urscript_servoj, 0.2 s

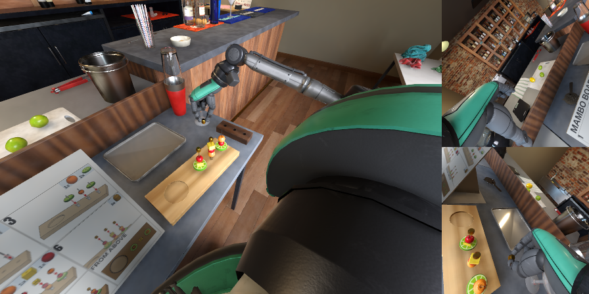R joints 25 74 -17 105 98 -70 -30, 445 -324 161, -6 3 -100, 66 75 -1, 2, tips 15 35 124, 16 60 126, 6 45 65, -10 42 58, -22 41 52. L joints 84 121 -39 123 115 -67 -7, 320 422 454, 35 10 -93, -91 28 -31, 96, tips 15 12 123, 21 -106 124, 4 -106 125, -13 -107 122, -28 -104 102. Torso joints 332. Base. Head -43 46. Camera 79 -55 508, 48 -47 -74, -68 -73 3
servoj([0.4432, 1.2919, -0.2925, 1.8347, 1.7150, -1.2256, -0.5218]) # right
rq_move(249) # right
set_thumb([0.015, 0.035, 0.124]) # right
set_index([0.016, 0.060, 0.126]) # right
set_middle([0.006, 0.045, 0.065]) # right
set_ring([-0.010, 0.042, 0.058]) # right
set_little([-0.022, 0.041, 0.052]) # right
servoj([1.4602, 2.1166, -0.6804, 2.1409, 2.0066, -1.1612, -0.1212]) # left
rq_move(0) # left
set_thumb([0.015, 0.012, 0.123]) # left
set_index([0.021, -0.106, 0.124]) # left
set_middle([0.004, -0.106, 0.125]) # left
set_ring([-0.013, -0.107, 0.122]) # left
set_little([-0.028, -0.104, 0.102]) # left
set_torso([0.332])
set_base([0.000, 0.000, 0.0000])
set_head([-0.7463, 0.7977])

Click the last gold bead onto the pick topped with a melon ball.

servoj([0.4284, 1.3176, -0.2507, 1.8035, 1.8389, -1.3238, -0.7129]) # right
rq_move(255) # right
set_thumb([0.016, 0.042, 0.122]) # right
set_index([0.017, 0.052, 0.124]) # right
set_ring([-0.010, 0.041, 0.058]) # right
set_little([-0.021, 0.041, 0.052]) # right
set_base([0.000, 0.000, 0.0003])
